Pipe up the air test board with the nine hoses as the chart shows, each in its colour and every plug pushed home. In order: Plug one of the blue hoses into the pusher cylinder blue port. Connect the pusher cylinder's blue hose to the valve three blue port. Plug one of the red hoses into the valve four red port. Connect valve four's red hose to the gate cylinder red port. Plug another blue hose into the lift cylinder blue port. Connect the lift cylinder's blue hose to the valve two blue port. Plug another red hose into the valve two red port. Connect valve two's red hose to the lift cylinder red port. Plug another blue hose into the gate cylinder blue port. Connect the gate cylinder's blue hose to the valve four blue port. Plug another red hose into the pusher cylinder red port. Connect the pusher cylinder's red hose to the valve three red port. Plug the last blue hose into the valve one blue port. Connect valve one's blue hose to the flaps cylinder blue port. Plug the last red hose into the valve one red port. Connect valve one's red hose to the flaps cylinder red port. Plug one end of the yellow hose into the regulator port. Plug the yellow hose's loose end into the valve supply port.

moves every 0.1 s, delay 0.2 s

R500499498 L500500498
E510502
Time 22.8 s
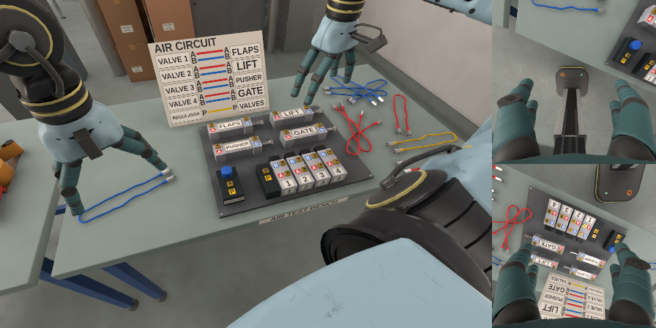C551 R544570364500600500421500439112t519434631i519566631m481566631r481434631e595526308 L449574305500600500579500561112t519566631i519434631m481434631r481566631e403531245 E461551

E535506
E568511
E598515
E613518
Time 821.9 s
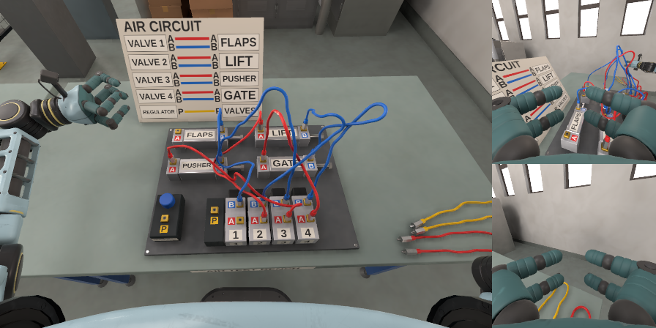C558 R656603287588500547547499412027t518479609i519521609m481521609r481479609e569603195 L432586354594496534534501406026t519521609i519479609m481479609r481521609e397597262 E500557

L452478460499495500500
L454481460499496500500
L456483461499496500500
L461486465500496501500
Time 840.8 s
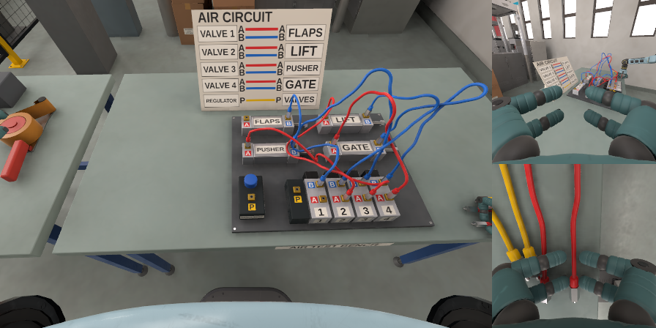C558 R661650296508600500495501400017t519483608i519516607m481514605r481486606e623575231 L395571326588500548548499412026t519521609i519479609m481479609r481521609e386590236 E500557

Rt500505500i500496501m500503503r500497503
Rt500505500i500495500
Rt500505500i500495500
Rt500505500i500495500r500497503
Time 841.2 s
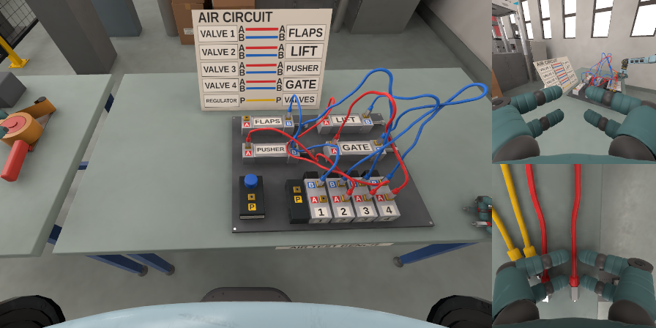C558 R661649296508600500495501400010t519487609i519513609m481515606r481485607e623575231 L395572326588500548548499412026t519521609i519479609m481479609r481521609e386590236 E500557

Rt500505500i500495500
Rt500505500i500495500
Rt500501499i500499499m500502502r500498502
Rt500504496i500493495m500496499r500504499
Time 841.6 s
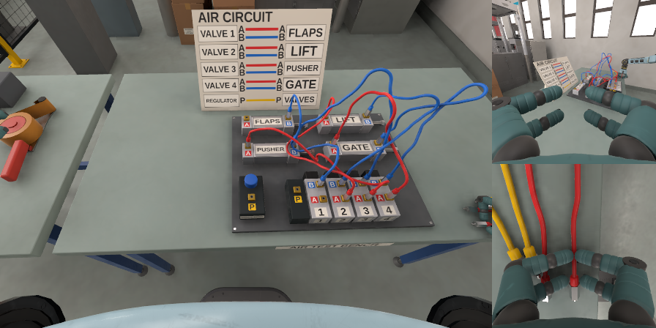C558 R661649297508600500495501400000t519492610i519509610m481515607r481485607e623575231 L395572326588500548548499412026t519521609i519479609m481479609r481521609e386590236 E500557

Rt500508493i500488490m500491495r500510495
Rt500510492i500485488m500488493r500512493
Rm500491495
Rr500508495
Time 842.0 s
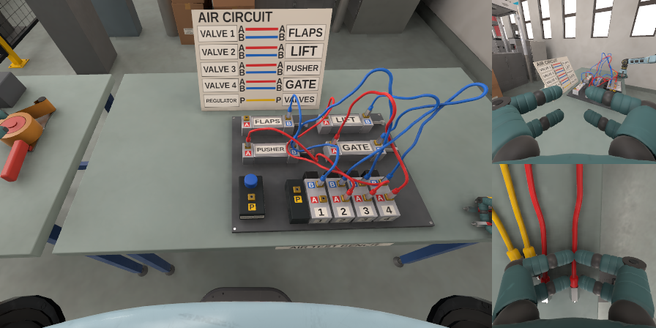C558 R661650296509600500495501400000t519493609i519508608m481512605r481489605e623575231 L395571326588500548548499412026t519521609i519479609m481479609r481521609e386590236 E500557

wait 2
R500501499
R500498499
R499496499
R499493499m500492495
R499491499
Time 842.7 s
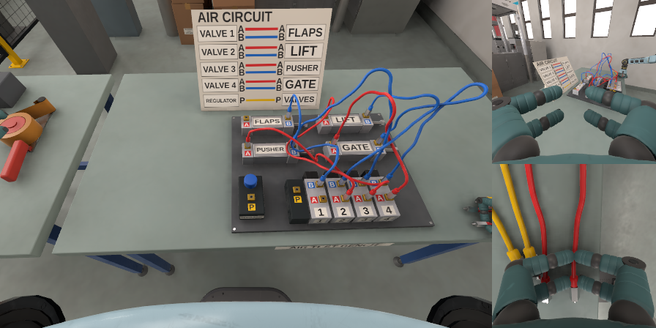C558 R661649296509600500495500400000t519493609i519508609m481511605r481489605e622575231 L395571325588500548548499412026t519521609i519479609m481479609r481521609e386590236 E500557

R500489499
R500487499
R500487499
R500490499
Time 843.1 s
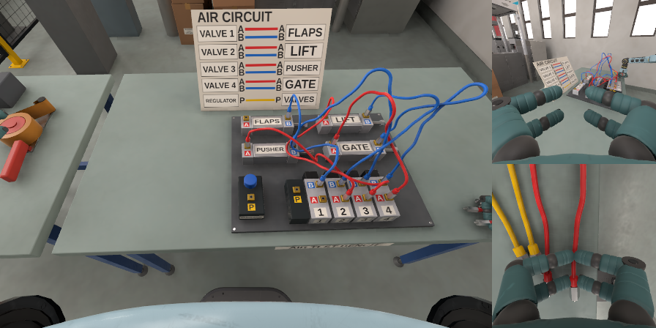C558 R661646296509600500495501400000t519493609i519508609m481511606r481489606e622574230 L395571325588500548548499412026t519521609i519479609m481479609r481521609e386590236 E500557

hold
hold
hold
hold
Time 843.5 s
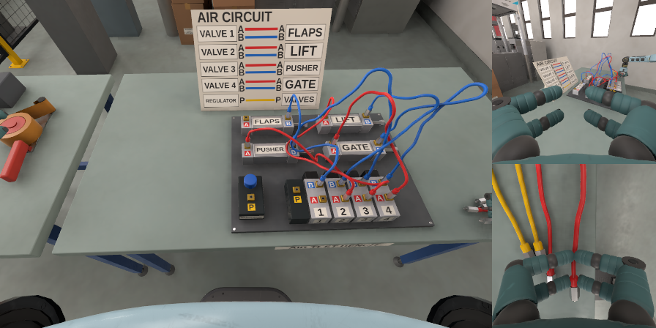C558 R661644296509600500495500400000t519493609i519508609m481511606r481489606e623574229 L395571325588500548548499412026t519521609i519479609m481479609r481521609e386590236 E500557

R500498499 L500498499
R500493499e501492500 L500493499e500493500
R500485499e501484500 L500485499e500486500
R499477499e501477499 L499477498e500478500
R499471498e500474499 L499471498e499474500
R499469498e500473499 L500470498e499473501
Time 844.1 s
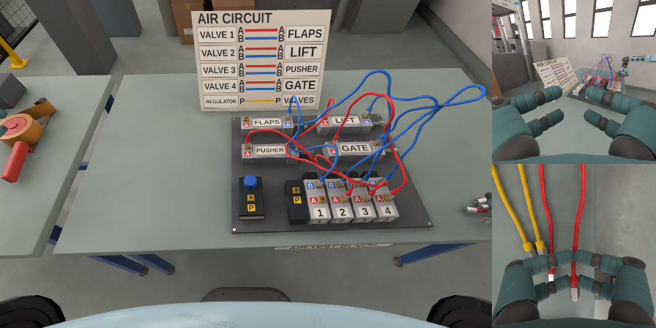C558 R661643296509600500495500400000t519493609i519508609m481511606r481489606e623573229 L395571326588500548548499412026t519521609i519479609m481479609r481521609e385590236 E500557

R500470499e500473499 L500470499e499473501
R500473499e500474500 L500474499e500475500
R500475499e500475500 L500475499e500475500
R500475499e500475500 L500475499e500475500
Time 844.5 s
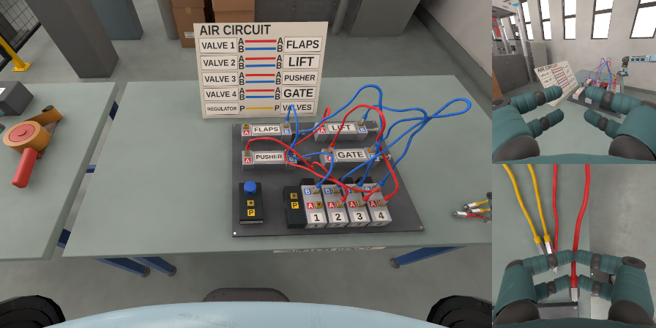C558 R661642296509600500495500400000t519493609i519508609m481511606r481489606e623573229 L395570325588500548548499412026t519521609i519479609m481479609r481521609e385590236 E500557

R500475499e500475500 L500475499e500475500
R500474499e500475500 L499475499e500475500
R500475499e500475500 L499475498e500475500
R499475499e500475500 L499475498e500475500
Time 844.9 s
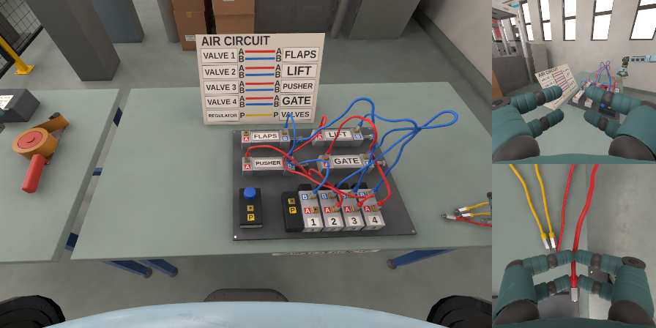C558 R661642296509600500495500400000t519493609i519508609m481511606r481489606e623573229 L395569326588500548548499412026t519521609i519479609m481479609r481521609e385589236 E500557

R499476499e500475500 L500476498e501476500
R500480499e500476501 L500480499e502477500
R500487499e500483501 Le501483500
hold
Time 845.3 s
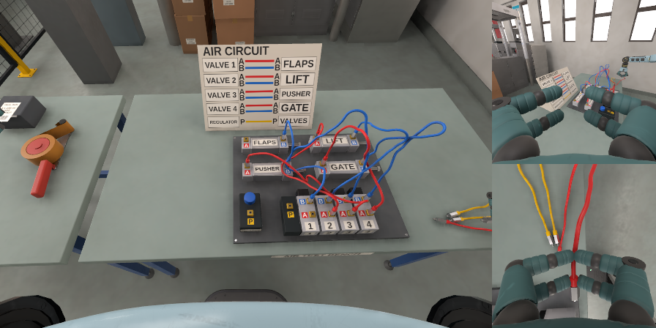C558 R661642296509600500495500400000t519493609i519508609m481511606r481489606e623573229 L395570325588500548548499412026t519521609i519479609m481479609r481521609e385590236 E500557

hold
hold
L500498498
R499498499500499499500
R499493500500497497500
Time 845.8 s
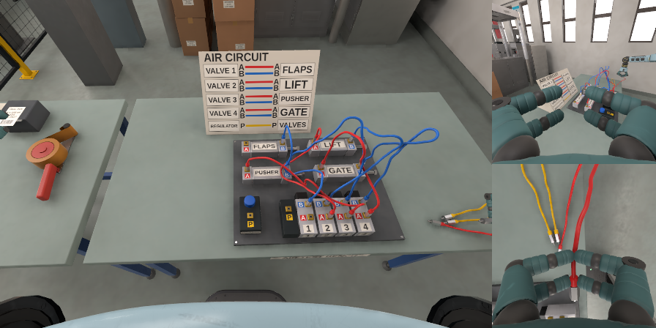C558 R661644296509600500495500400000t519493609i519508609m481511606r481489606e623573229 L395572326588500548548499412026t519521609i519479609m481479609r481521609e385590236 E500557

R498487502500495494500
R497480503500492490500
R495474505501489486500
R493466507502485482500
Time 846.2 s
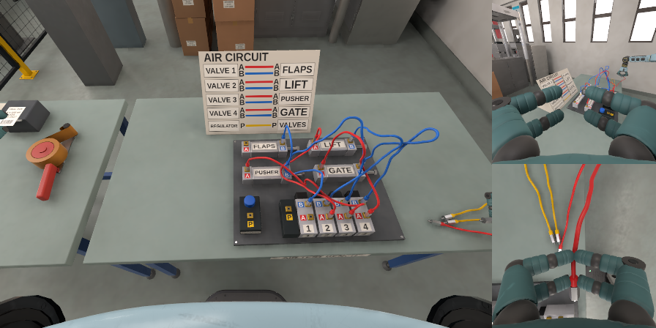C558 R661642297512599500498500400000t519493609i519508609m481511606r481489606e623573228 L395571325588500548548499412026t519521609i519479609m481479609r481521609e385590236 E500557

R492460508503483479500
R491456509504481478500r500509494e491512482
R491455510505481478500e488518483
R491456510506481478500
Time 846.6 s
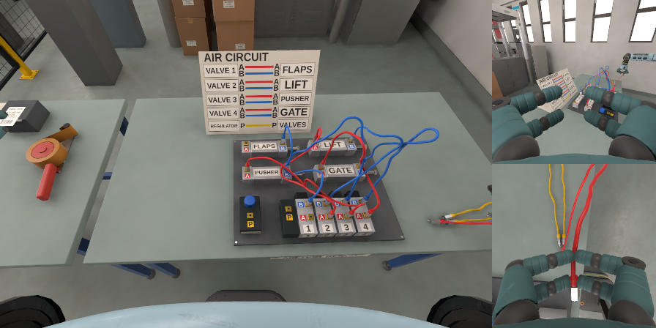C558 R659631299530595505514501401000t519493609i519508609m481511606r481489606e622573223 L395571325588500548548499412026t519521609i519479609m481479609r481521609e385590236 E500557

R490457510508481479500e487516482
R490458509509481479500e485516481
R489458509510480480500
R488458509511480480500
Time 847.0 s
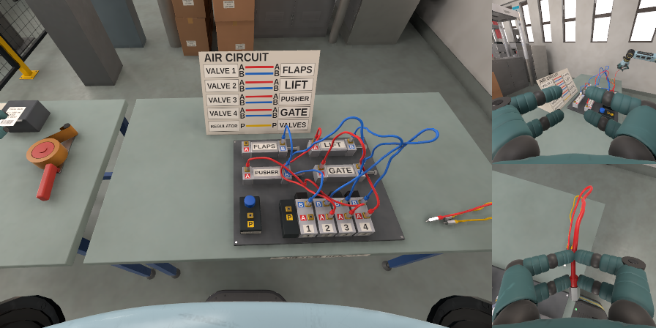C558 R656616303551584521537501407000t519493609i519508609m481511606r481489606e618578217 L395571325588500548548499412026t519521609i519479609m481479609r481521609e386590236 E500557

R488459510513480481500
R488458510514480482500e479516479
R488457510515479483500e478517480
R488454509516479483500e479513480
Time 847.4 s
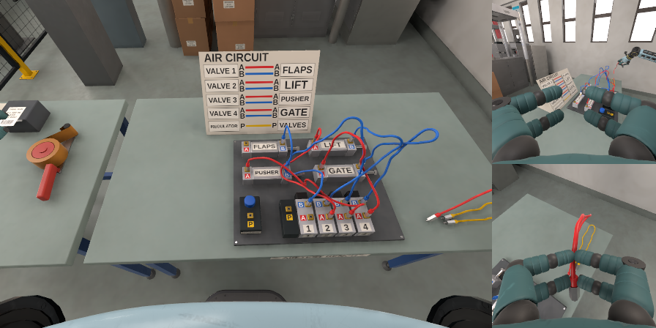C558 R653601307561566543557500418000t519493609i519508609m481511606r481489606e613582210 L395571325588500548548499412026t519521609i519479609m481479609r481521609e386590236 E500557

R489451509518479484500e481507480
R489446508520479485500e484502481
R490441507521479486500t500509493e489498484
R491436507522480487500e493501492
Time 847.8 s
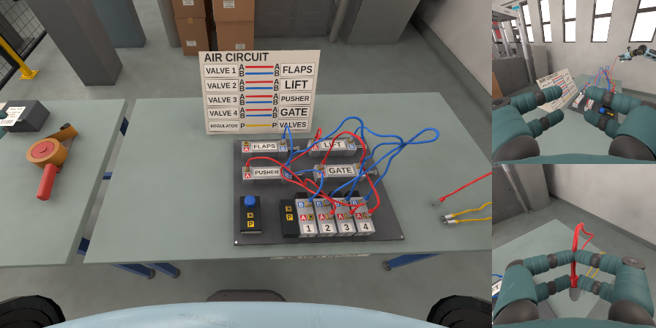C558 R649585312559544568576500435000t519494609i519508609m481511606r481489606e606586203 L395571325588500548548499412026t519521609i519479609m481479609r481521609e386590236 E500557

R492433507521481489500i500485488e500499498
R494430507520482491500e508494504
R496429508518484493500m500491494e514493512
R498428508515486494500e520489518
